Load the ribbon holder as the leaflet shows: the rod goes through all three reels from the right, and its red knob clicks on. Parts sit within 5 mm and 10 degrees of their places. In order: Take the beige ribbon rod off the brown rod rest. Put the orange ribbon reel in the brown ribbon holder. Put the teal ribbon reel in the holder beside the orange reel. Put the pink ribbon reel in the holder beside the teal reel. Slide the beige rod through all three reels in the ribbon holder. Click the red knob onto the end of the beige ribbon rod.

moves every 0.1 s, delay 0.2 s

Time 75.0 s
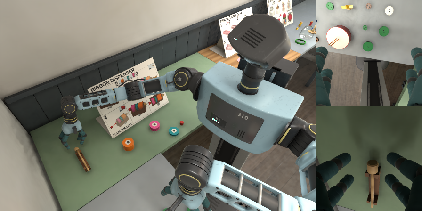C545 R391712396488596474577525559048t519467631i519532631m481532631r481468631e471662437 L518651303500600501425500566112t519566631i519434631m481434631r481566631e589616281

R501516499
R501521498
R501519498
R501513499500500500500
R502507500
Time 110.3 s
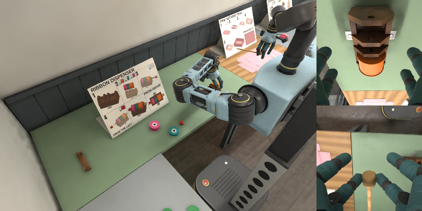C545 R649656509499600500424500435048t519467631i519532631m481516634r481483634e720616486 L582703497522596518440499580103t519560632i519441631m481442631r481558631e527650424

L455503445484505521500
L455504445484505522500
L456504445485505522500
L456505444485505522500
L456505444486505522500e487486484
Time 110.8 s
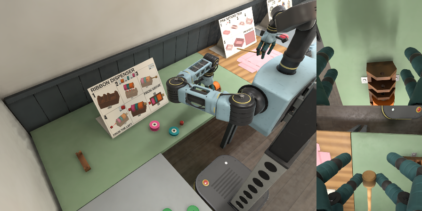C545 R649656509499600500424500435048t519467631i519532631m481516634r481483634e720616486 L562704474491600497446498584098t519557631i519443631m481443631r481557631e517643416

L456506444486505523500e489476488
L457506444486505523500e491468491
L457506444486505523500e494467493
L456506443487504523500e496473493
L456507443488504523500e496481492
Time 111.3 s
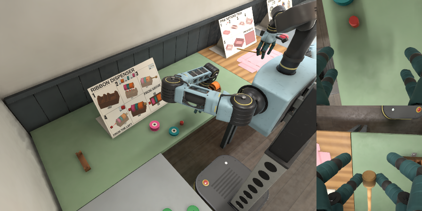C545 R649656509499600500424500435048t519467631i519532631m481516634r481483634e720617486 L543706450460590481454498589098t519557631i519443631m481443631r481557631e512633409

L458509446489504522500e495494490
L463510451490504520500e496502492
L470512461492503515500e497504494
L478513471494502511500e498506497
L486513482
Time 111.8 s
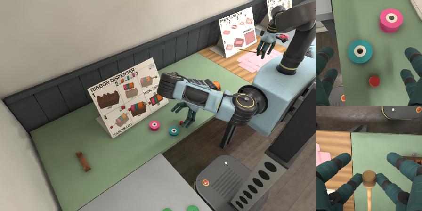C545 R649656509499600500424500435048t519467631i519532631m481516634r481483634e720617486 L526709430436571473459498591098t519557631i519443631m481442631r481557631e510629406

L492511490
L496506495499500501500
hold
hold
hold
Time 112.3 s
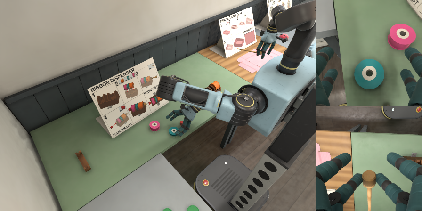C545 R649656509499600500424500435048t519467631i519532631m481516634r481483634e720616486 L520713423429563470461499592098t519557631i519443631m481442631r481557631e510632405

L500505499
L499510499
L497517498
L496520498
L496518498
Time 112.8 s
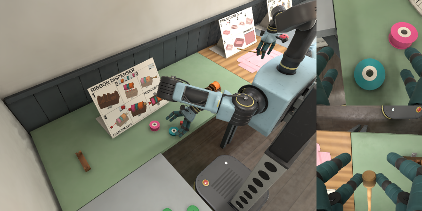C545 R649656509499600500424500435048t519467631i519532631m481516634r481483634e720616486 L519715423429563470461500592098t519557631i519443631m481442631r481557631e510632405

L497514498
hold
hold
hold
hold
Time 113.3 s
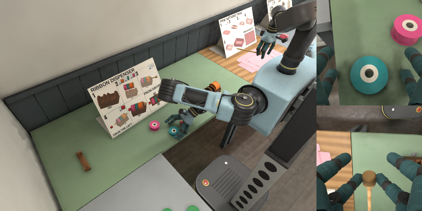C545 R649656509499600500424500435048t519467631i519532631m481516634r481483634e720616486 L518722422429563470461500592098t519557631i519443631m481442631r481557631e511636406

L500500499m500510501r500490501
Lm500519503r500481503
Lm500519502r500481502
Lm500518501r500481501
Lm500517500r500481500
Lm500518499r500482499
Lm500518498r500482498
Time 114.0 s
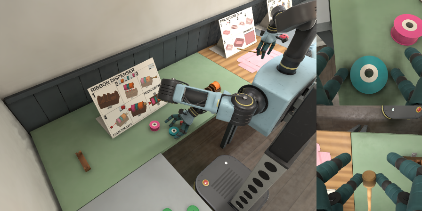C545 R649656509499600500424500435048t519467631i519532631m481516634r481483634e720616486 L518721422428563470461499592098t519557631i519443631m481461634r481540634e511636406

Lr500482498
Lm500518497r500482497
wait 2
L500497499
L500493500
L504485504502500498500
L510479511503499495500
L519476522506498491500
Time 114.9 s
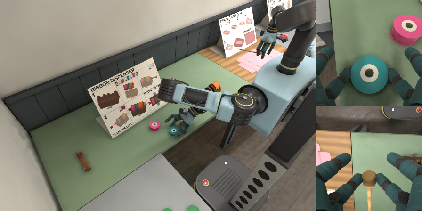C545 R649656509499600500424500435048t519467631i519532631m481516634r481483634e720616486 L518720423429563470461499592098t519557631i519443631m481466634r481535634e510635406

L527477533508497486500
L534479543510496482500
L538482549512495480500
L540483553513495478500
L541484554514495478500
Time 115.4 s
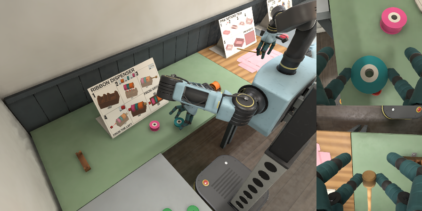C545 R649656509499600500424500435048t519467631i519532631m481516634r481483634e720616486 L528711435442577475457497590098t519557631i519443631m481466634r481535634e511630406

L542485554514495477500e508499514
L544485554514495477500
L544486554514495477500
L544487553514496477500
L544488553515496477500
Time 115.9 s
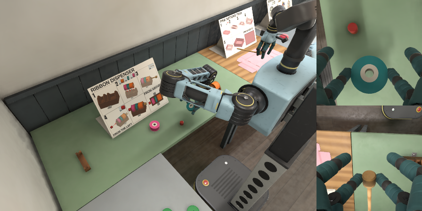C545 R649656509499600500424500435048t519467631i519532631m481516634r481483634e720615485 L547705458471595488449496586098t519557631i519443631m481466634r481535634e514630412

L543487553515495477500
L543488553515495477500
L543488553514495477500
L540492548513495479500
L535497541512496482500
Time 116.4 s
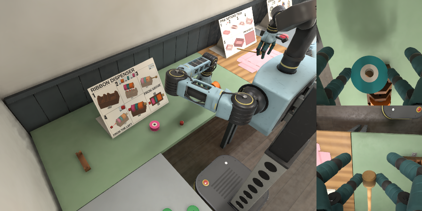C545 R649656509499600500424500435048t519467631i519532631m481516634r481483634e720615485 L564701479500600504443497582098t519557631i519443631m481466634r481535634e518634418

L526504530509497487500
L516510518506498491500
L509511509
L503510503
hold
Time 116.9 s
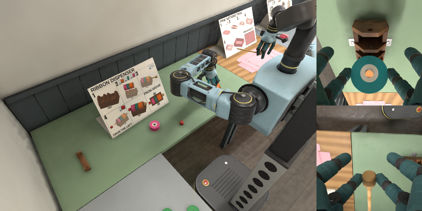C545 R649656509499600500424500435048t519467631i519532631m481516634r481483634e720615485 L578701496523596518438500579098t519557631i519443631m481466634r481535634e523641423

L500503499
L500501499501500500500
hold
hold
hold
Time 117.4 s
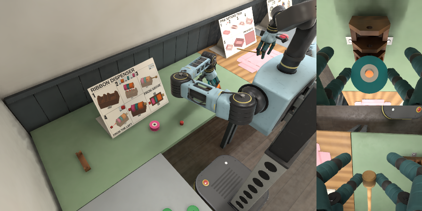C545 R649656509499600500424500435048t519467631i519532631m481516634r481483634e720615485 L579703497524595519438500579098t519557631i519443631m481466634r481534634e524642423

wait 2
L501500499501500499500
L502501500
L502502500
L502504500
L502505500
L502505500
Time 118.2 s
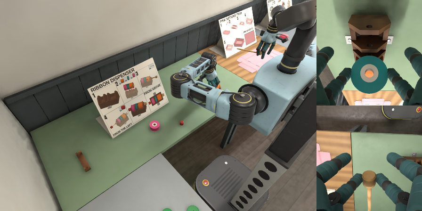C545 R649656509499600500424500435048t519467631i519532631m481516634r481483634e720615485 L579703497525595520438500579098t519557631i519443631m481466634r481534634e524643423

L502504500
L502503500501500499500
L501503500502500497500
L499504499505500495500
L497505497508500490500
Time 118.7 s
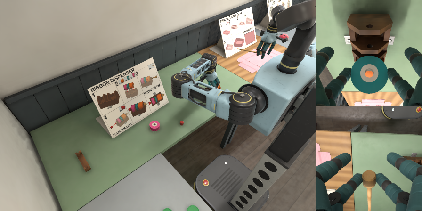C545 R649656509499600500424500435048t519467631i519532631m481516634r481483634e720615485 L580705498525595520438500579098t519557631i519443631m481466634r481534634e524644423

L496507495511500487500
L495509493513500484500
L495511494513500484500
L495514495511499487500
L496517497508499490500
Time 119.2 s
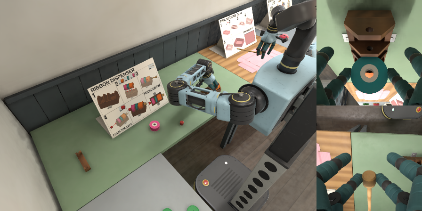C545 R649656509499600500424500435048t519467631i519532631m481516634r481483634e720615485 L579708497540586532438499579098t519557631i519443631m481466634r481534634e518652413

L498519498505500493500
L499519498503500496500
L500515498
L500510498
hold
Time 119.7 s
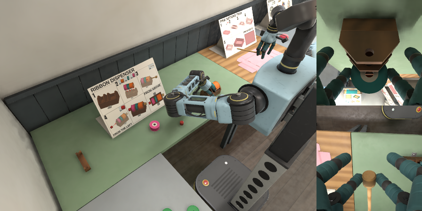C545 R649656509499600500424500435048t519467631i519532631m481516634r481483634e720615485 L579715497550577540438499578098t519557631i519443631m481466634r481534634e518658407

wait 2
Lm500514498r500487498
L500498499m500505500r500496500
L500493499t500501500i500499500m500499500r500501500
L500487499t500504500i500496500m500497500r500503500e496493502
L499477498t500506500i500494500m500495499r500505499e493487502
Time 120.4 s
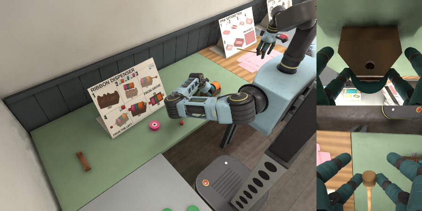C545 R649656509499600500424500435048t519467631i519532631m481516634r481483634e720615485 L579717496550577540438499578098t519557631i519443631m481465634r481535634e518659407

L497470496499500501500t500506500i500494500m500481497r500519497
L489467491496501505500t500501500i500499500m500477497r500522497
L479470484493502509500t500496500i500504500m500483498r500516498
L466479474489503515500t500494500i500506500
L455488466485504520500r500502500
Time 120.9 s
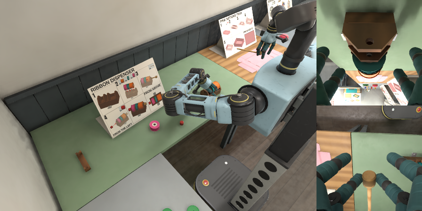C545 R649656509499600500424500435048t519467631i519532631m481516634r481483634e720616486 L577708496548578539438499578111t519564631i519436631m481450632r481551632e515653407

L447495460482505524500m500500499
L443498457480505527500
L442500455480505528500
L442500454480506529500
L442501454480505529500
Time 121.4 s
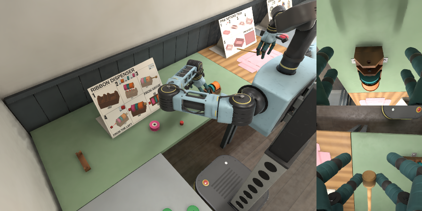C545 R649656509499600500424500435048t519467631i519532631m481516634r481483634e720616486 L559703482525595520442498582099t519558631i519442631m481443631r481558631e510642403

L442502455480505530500e497479496
L442503455481505530500m500500501
L443503456481505531500
L445504456482505531500
L446505456482505531500
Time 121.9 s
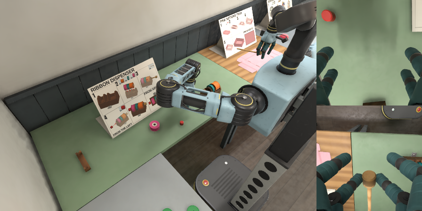C545 R649656509499600500424500435048t519467631i519532631m481516634r481483634e720616486 L531705461481598491450498586099t519558631i519443631m481443631r481558631e508632400

L446505456483505531500
L446505456484505531500
L449506458485505530500e499500498
L454508461487505527500e500502500
L462511468489504522500
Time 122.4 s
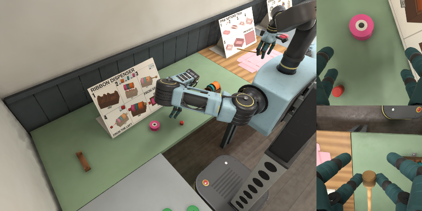C545 R649656509499600500424500435048t519467631i519532631m481516634r481483634e720616486 L510706445445579474456499590099t519558631i519443631m481443631r481558631e507631398

L471513476492503515500
L482512485496501509500
L491510492
L497506496
hold
